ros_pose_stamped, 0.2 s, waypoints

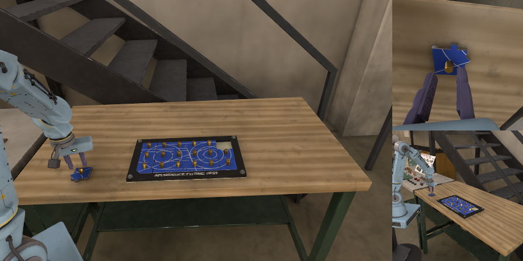R 278 258 56, 0 1 -100, -93 38 0, 30. Base. Camera 178 -485 594, 54 63 -56, 75 -66 -3
pose: {position: {x: 0.2779, y: 0.2582, z: 0.0560}, orientation: {x: -0.559, y: 0.829, z: 0.003, w: 0.001}}
gripper: {position: 0.0300}
base: {forward: 0.0000, left: 0.0000, turn_left: 0.000}

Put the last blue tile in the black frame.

pose: {position: {x: 0.2785, y: 0.2579, z: 0.0547}, orientation: {x: -0.559, y: 0.829, z: 0.004, w: 0.001}}
